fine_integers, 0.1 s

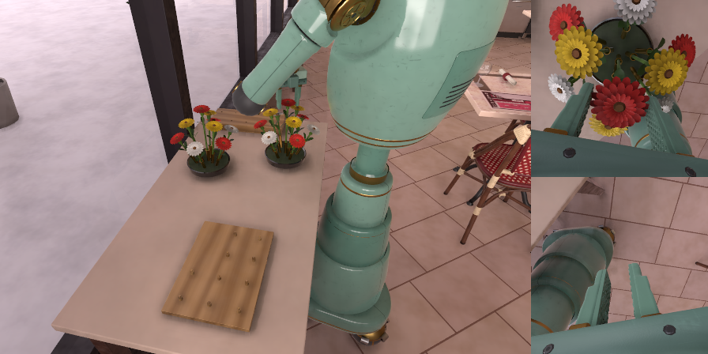R 274 -298 1004, 0 0 -100, 14 -99 0, 22. L 312 95 1041, 0 0 -100, -34 -94 0, 56. Base. Camera -444 802 1551, 60 -48 -63, -63 -78 0
27365,-29802,100416,-31324,-2133,-53,2170,31209,9545,104077,30905,-5472,48,5584,0,0,0

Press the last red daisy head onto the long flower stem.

27405,-29773,100425,-31326,-2134,-45,2171,31159,9595,103845,30907,-5471,49,6884,24,-9,2
